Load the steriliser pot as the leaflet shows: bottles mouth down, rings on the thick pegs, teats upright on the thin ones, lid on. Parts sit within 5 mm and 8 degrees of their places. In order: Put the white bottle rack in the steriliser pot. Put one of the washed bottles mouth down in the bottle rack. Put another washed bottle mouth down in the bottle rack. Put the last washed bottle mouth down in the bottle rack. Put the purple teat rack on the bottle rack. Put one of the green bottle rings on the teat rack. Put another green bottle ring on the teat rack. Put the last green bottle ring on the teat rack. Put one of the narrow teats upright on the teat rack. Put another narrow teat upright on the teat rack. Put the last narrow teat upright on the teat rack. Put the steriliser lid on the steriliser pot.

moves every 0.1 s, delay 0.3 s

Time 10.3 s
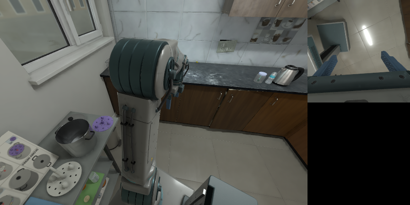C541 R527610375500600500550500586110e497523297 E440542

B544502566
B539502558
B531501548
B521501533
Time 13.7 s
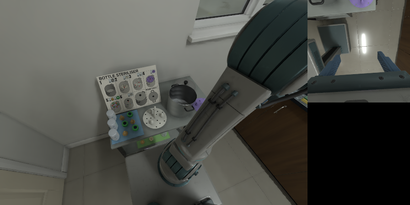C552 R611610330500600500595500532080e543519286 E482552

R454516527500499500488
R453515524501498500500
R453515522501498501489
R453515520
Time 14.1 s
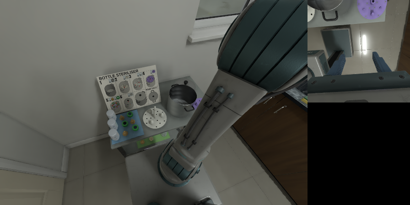C552 R590618344501600500594500533055e537518287 E482552

R453515520500499500496
R453515518500499500500
R453516515
R453517512500499501500
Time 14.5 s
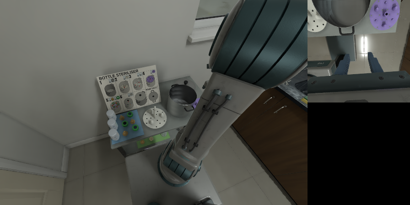C552 R570625353500600500594500535040e534518288 E482552

R452517510500498501500
R451517509
R451517508500499500500
R450518506500499500500
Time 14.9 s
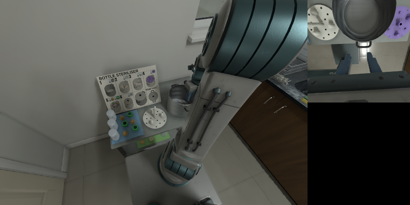C552 R552631358500600500593500536040e532518291 E482552

R450519504
R450518502501499501500
R450517501501498501500
R453516499
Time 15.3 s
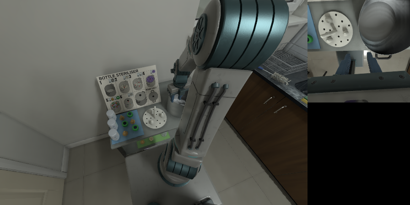C552 R529640361501600500593500538040e529519298 E482552

R458515498500499500500
R470511498
R482507498
R493503499
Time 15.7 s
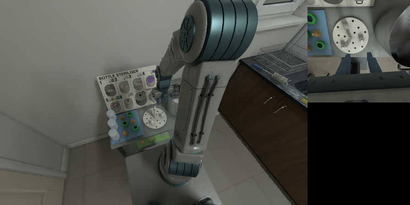C552 R511646361500600500592500540040e526521303 E482552

hold
R500500500
hold
R499501500
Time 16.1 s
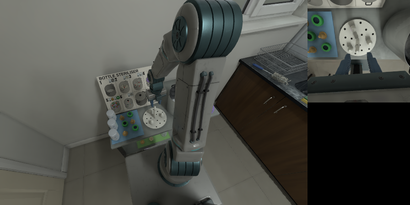C552 R504649360500600500592500540040e523522307 E482552

R497510500
R495520501e501508520
R497525501e500510524
R500524500
R501519499
R500514500
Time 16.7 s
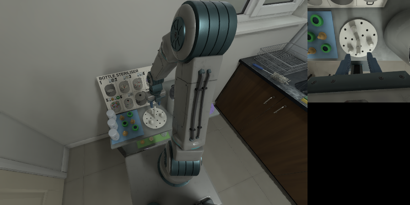C552 R502654360500600500592500540040e523525314 E482552

R501507500
hold
hold
R500500500500500500460
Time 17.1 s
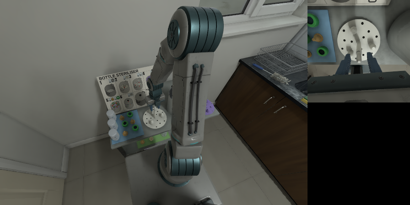C552 R503661360500600500592500540040e522527319 E482552

hold
hold
hold
R500498500
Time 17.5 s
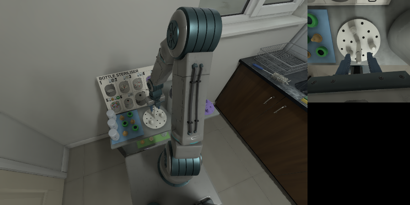C552 R503662360500600500592500540038e522528319 E482552

R500490501
R500480501
R500469501
R499462500
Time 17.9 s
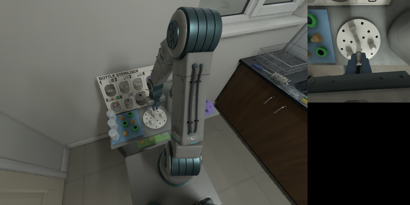C552 R503660360500600500592500540011e522527318 E482552

R499466500
R500475499
R500487500
hold
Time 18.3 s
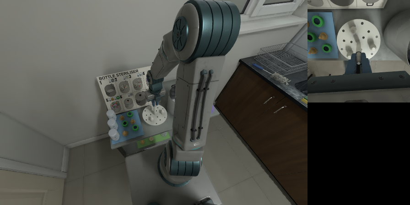C552 R503648360500600500592500540011e524523309 E482552

hold
hold
R500486500
R501470500
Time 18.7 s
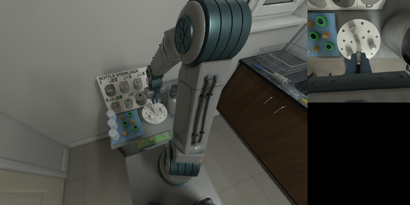C552 R502643360500600500592500540011e524521303 E482552

R501456498
R502450497
R505453501500503500500
R512460506500506500500
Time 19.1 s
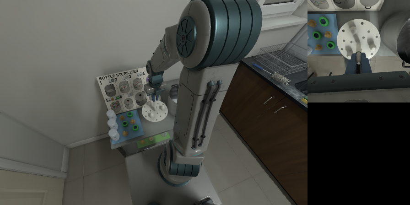C552 R503632360500600500592500540011e524518295 E482552

R525469514500509500500
R537476520500511500500
R544485523500512500500
R546492525500512500500
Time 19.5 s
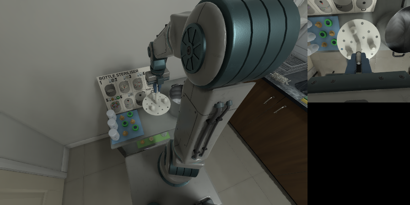C552 R508615362500600500595500533011e524517285 E482552

R546496524500512500500
R544498522500511500500
R535498516500508500500
R522499511500505499500
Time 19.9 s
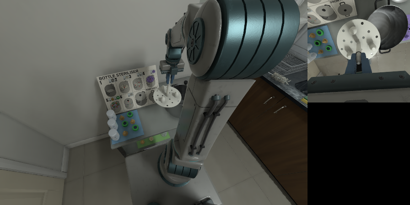C552 R525610371500600500598500517011e526517289 E482552

R510499505
hold
hold
hold
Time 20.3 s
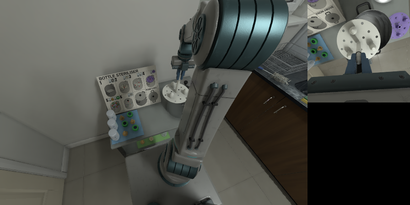C552 R538610377500600499600500507011e530519296 E482552

R513501507499500503500
R527502514498501506500
R537508518497501507500
R535515516497500506500
R522520511498500504500
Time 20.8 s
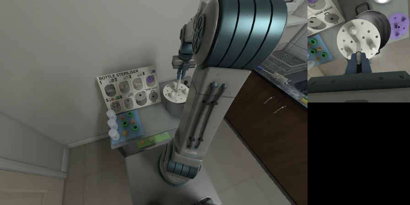C552 R540610379499600499600501507011e531519298 E482552

R510522506499500502500e513508515
R504520502
R504518501
R502522501501500499500
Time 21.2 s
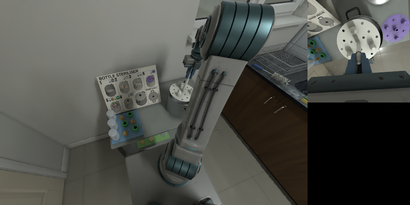C552 R553617385489599495599511506011e539525310 E482552

R499528500501500498500
R494539498502500495500
R491549498504500492500
R492553498503500493500
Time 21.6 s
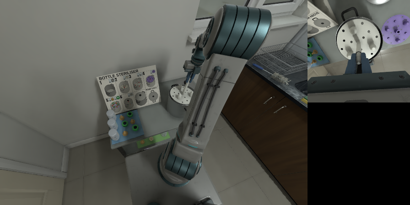C552 R554625386490599495599511506011e541526313 E482552

R496551498502500496500
R499542499
R499531499
R500521499
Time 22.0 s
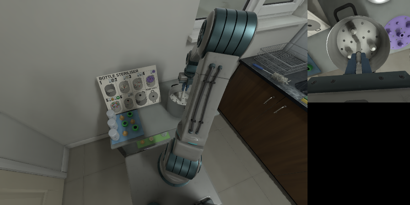C552 R552644385499600499600501506011e540529320 E482552

R501514499
R501507500
R500502500
hold
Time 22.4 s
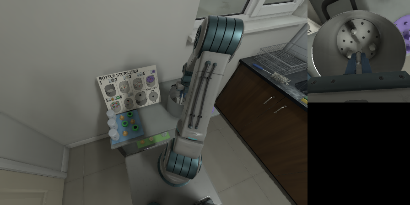C552 R551659385500600500600500506011e541534328 E482552

hold
R499500498
R499500497
hold
R500500499
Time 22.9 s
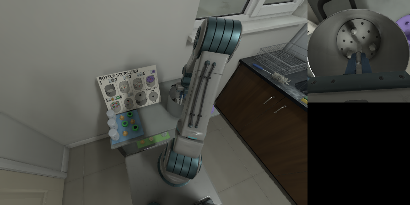C552 R551661385500600500600500506011e541535329 E482552

hold
hold
R500500499500500500519
hold
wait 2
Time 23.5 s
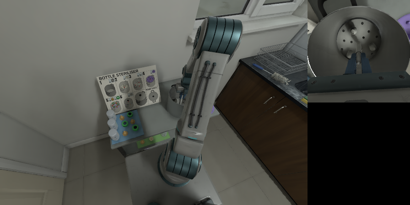C552 R551661384500600500600500506011e541535328 E482552

R500493500
R499482499
R498472498500500500504
R497468498
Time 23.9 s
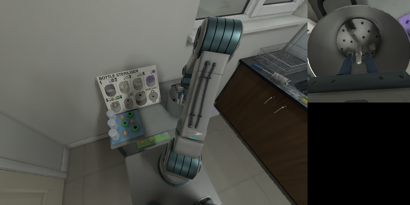C552 R551660384500600500600500506030e541534327 E482552

R488471496500499500503
R473480491
R459489487499498500507
R451495486
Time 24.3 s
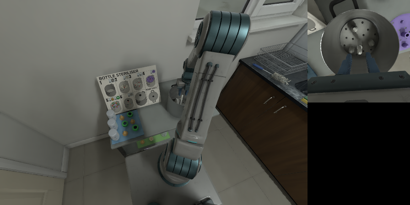C552 R550649383500600501600500506037e539530321 E482552

R448499484500498500507
R447502482500498500500
R448503480500498501508
R450504478500498501500
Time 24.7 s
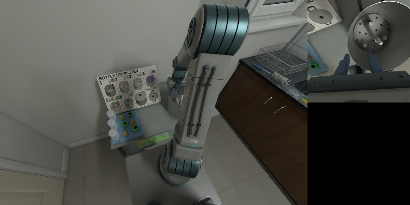C552 R529645377500600500600500509051e530525313 E482552

R451504476500498500507
R450503476500497500500
R449502476500497500504
R451503475
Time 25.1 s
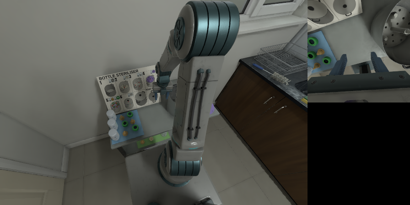C552 R510646369500600500599500512066e524523310 E482552

R452506474500498501500
R453509473500497501500
R453510472
R453511470499498500500
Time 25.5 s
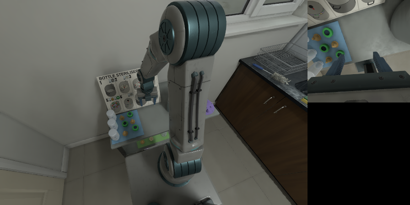C552 R489648358500600500599499515070e517523307 E482552

R454512469499498500500
R455514469500498501500e477507504
R456515468500498501500e475508504
R458515466500497500500e472509501
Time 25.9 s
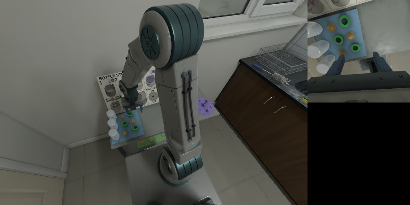C552 R469652346500600500598500518070e508524307 E482552

R462515466
R466515468500498501500
R473512475
R482509484
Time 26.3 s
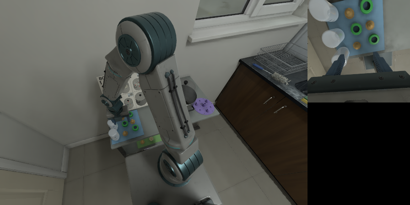C552 R449659330501600500598499522070e494528308 E482552

R491505491500499500500
R497502497
hold
R500500500
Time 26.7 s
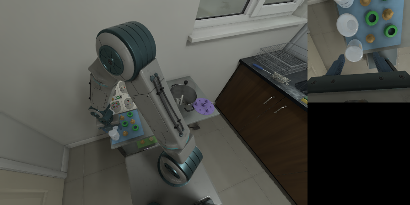C552 R441663322500600500597500523070e487531307 E482552

hold
R498505500
R495515500
R494521499
R496520499
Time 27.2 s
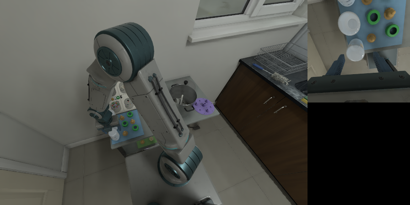C552 R440664322500600500597500524070e485532307 E482552

R500514500
hold
hold
hold
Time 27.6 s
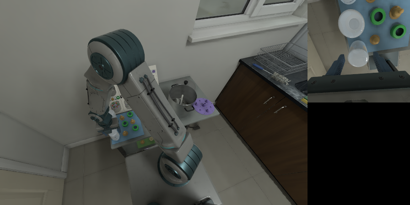C552 R438671322500600500597500524070e480536309 E482552

R500500500500500500469
hold
hold
hold
